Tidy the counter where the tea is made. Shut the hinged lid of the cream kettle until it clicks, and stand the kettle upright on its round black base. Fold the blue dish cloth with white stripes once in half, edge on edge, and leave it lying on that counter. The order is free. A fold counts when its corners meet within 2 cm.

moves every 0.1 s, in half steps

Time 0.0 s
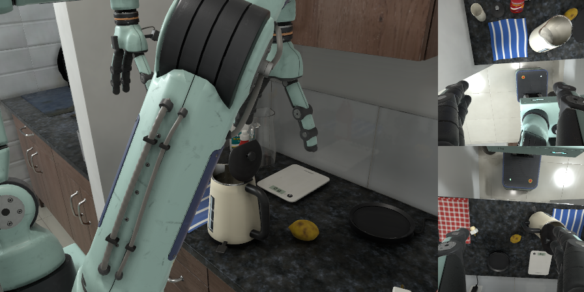C526 R524576426500600500435500576152t500408677i515590678m485590678e497519342 L440573490500600500565500424152t500592677i515409678m485409678e366515443

hold
R505506505503514507500
R512518514505534515500
R517528519506548521500
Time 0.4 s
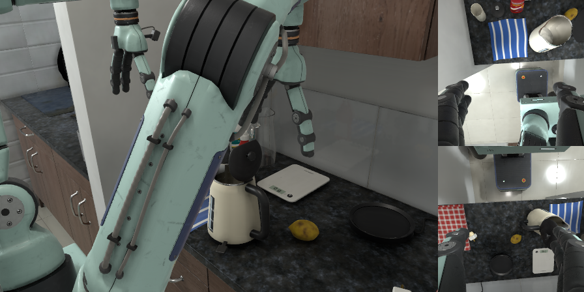C526 R525578428493600503448494585152t500408677i515590678m485590678e499520343 L440573490500600500565500424152t500592677i515409678m485409678e366515443

R519530522508554524500
R519528520510554524500
R517526519510554524500
R517528519510554524500
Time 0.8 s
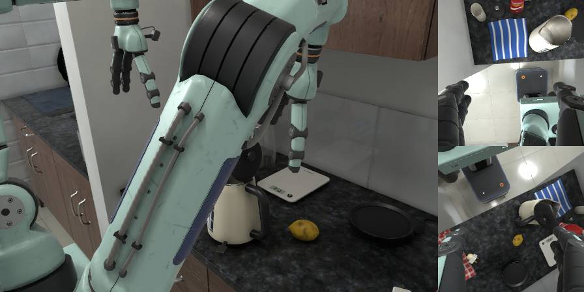C526 R528584433479597514487483598152t500408677i515590678m485590678e503522344 L440573490500600500565500424152t500592677i515409678m485409678e366515443

R517530519510554524500
R517528519510554524500
R515528519510554524500
R517528519510554524500
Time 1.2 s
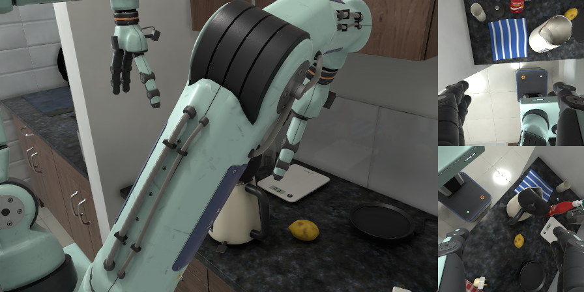C526 R531590438472591530529478593152t500408677i515590678m485590678e506523341 L440573490500600500565500424152t500592677i515409678m485409678e366515443

R515528519510554524500
R515528517510554522500
R515528517508554522500
R515528519510554522500
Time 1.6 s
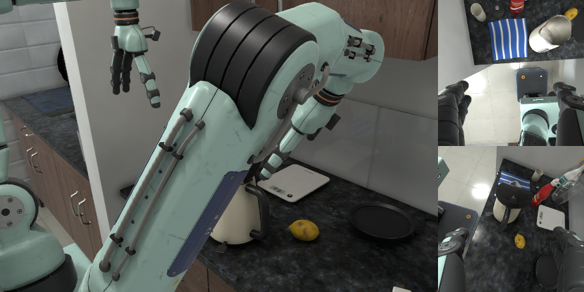C526 R535596442472584546566482573152t500408677i515590678m485590678e506523337 L440573490500600500565500424152t500592677i515409678m485409678e366515443

R513528521510554524500
R513528519510554524500
R513528519510554522500
R513530519508554522500
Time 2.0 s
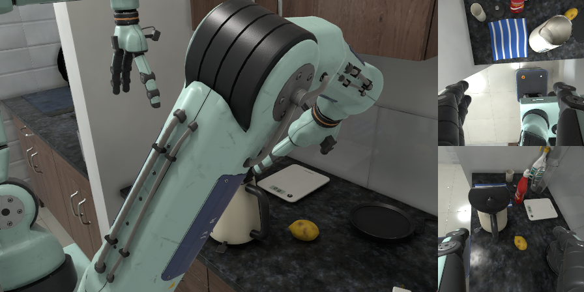C526 R538602447479576561591492541152t500408677i515590678m485590678e506522334 L440573490500600500565500424152t500592677i515409678m485409678e366515443

R511528518508554522500
R510520514507540516500
R505510507505518507500
hold
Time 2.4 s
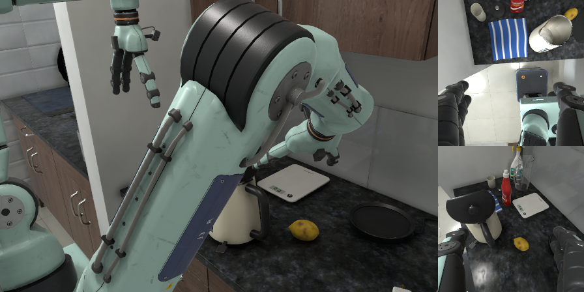C526 R540606450487572568598500519152t500408677i515590678m485590678e505522333 L440573490500600500565500424152t500592677i515409678m485409678e366515443

R498500500
hold
hold
R497500504
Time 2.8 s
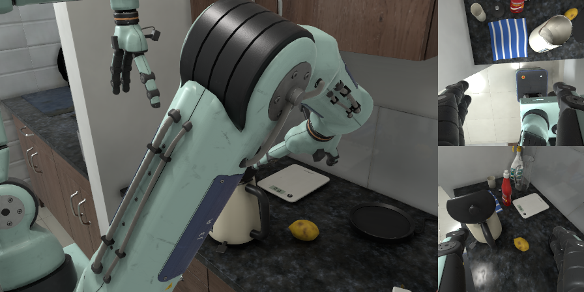C526 R540606450487572568598500519152t500408677i515590678m485590678e505522333 L440573490500600500565500424152t500592677i515409678m485409678e366515443

R482504523
R461506546
R451508556500498500500
R451510556
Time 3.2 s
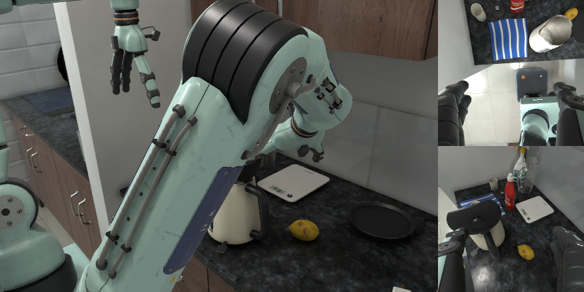C526 R532607459486572568598500520152t500408677i515590678m485590678e505522338 L440573490500600500565500424152t500592677i515409678m485409678e366515443

R454512555
R454514553
R454524551
R457536545
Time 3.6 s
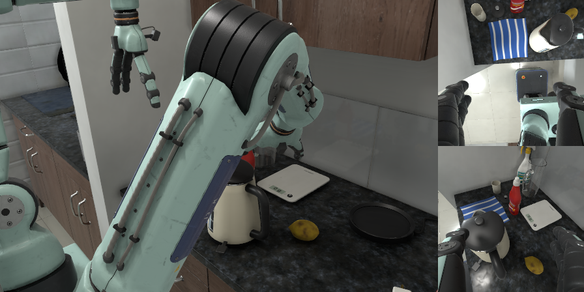C526 R522611470486572568598500520152t500408677i515590678m485590678e504523346 L440573490500600500565500424152t500592677i515409678m485409678e366515443

R465546538
R474552530
R482548521
R490538510
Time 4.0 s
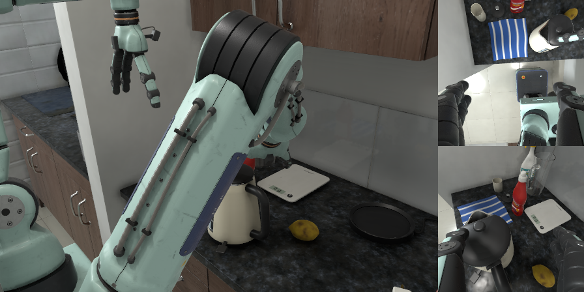C526 R517621476486572568598500520152t500408677i515590678m485590678e506526354 L440573490500600500565500424152t500592677i515409678m485409678e366515443

R495520503
R498504498
R492484488
R482468475
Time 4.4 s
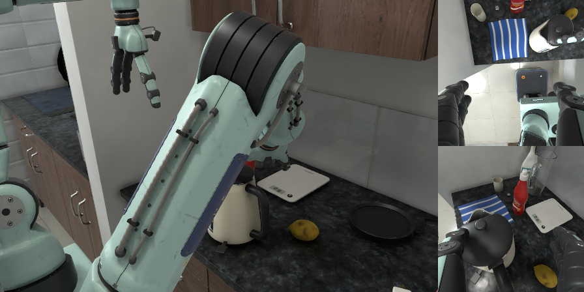C526 R516621475486572568598500520152t500408677i515590678m485590678e507527354 L440573490500600500565500424152t500592677i515409678m485409678e366515443

R471468454
R462482438
R457492432
R460496436
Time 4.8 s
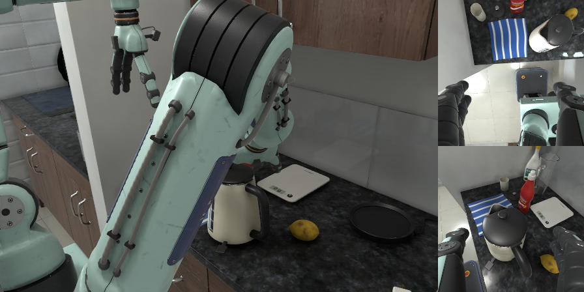C526 R508617462487572569598500519152t500408677i515590678m485590678e502521342 L440573490500600500565500424152t500592677i515409678m485409678e366515443

R475498459
hold
hold
hold
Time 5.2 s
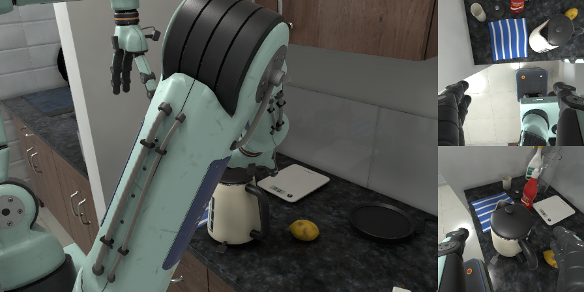C526 R506617459487572568598500520152t500408677i515590678m485590678e500519338 L440573490500600500565500424152t500592677i515409678m485409678e366515443

hold
R495520517
R491544537
R492558547
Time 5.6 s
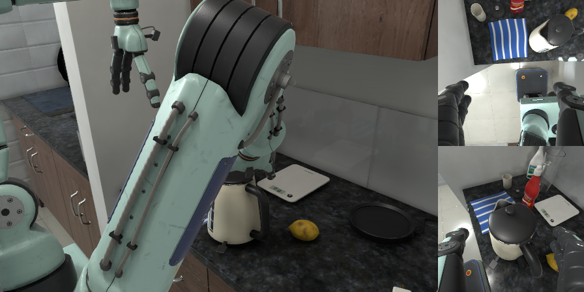C526 R505623463486572568598500520152t500408677i515590678m485590678e502521343 L440573490500600500565500424152t500592677i515409678m485409678e366515443

R494554546t500502500i500498500m500499500
R493548539t500502501i500498501
R494542535t500509503i500493502m500493502
R494536533t500502500i500498500m500498500
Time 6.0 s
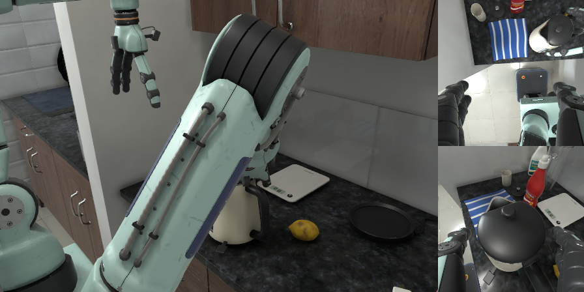C526 R504633472486572568598500520150t500413678i515586679m485586679e508528354 L440573490500600500565500424152t500592677i515409678m485409678e366515443

R493528527t500504499i500496499m500496499
R495516515t500500498m500498499
Rt500502499i500497499m500497499
Rt500503500i500496500m500496500
Rt500505500i500495500m500494500
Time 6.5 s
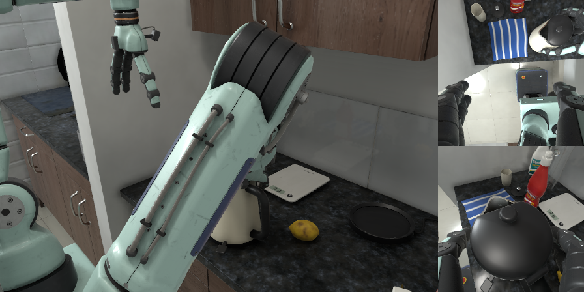C526 R503636475486572568598500520143t500416677i515581678m485582678e510530358 L440573490500600500565500424152t500592677i515409678m485409678e366515443

Rt500508500i500493500m500492500
Rt500509500i500491500m500491500
Rt500508500i500490500m500490500
Rt500507500i500489500m500490500
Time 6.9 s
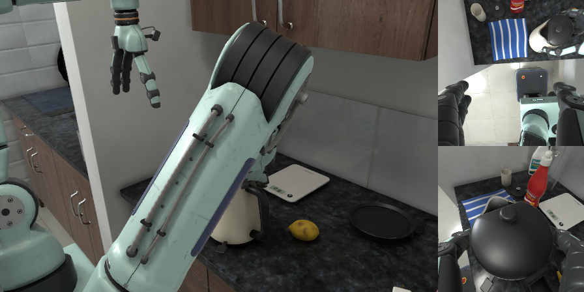C526 R503636475486572568598500520122t500427677i515571678m485572678e510530358 L440573490500600500565500424152t500592677i515409678m485409678e366515443

Rt500506500i500489500m500501500
Rt500500501i500498501m500496501
Rt500512502i500490501m500486501
Rt500524502i500481501m500476501
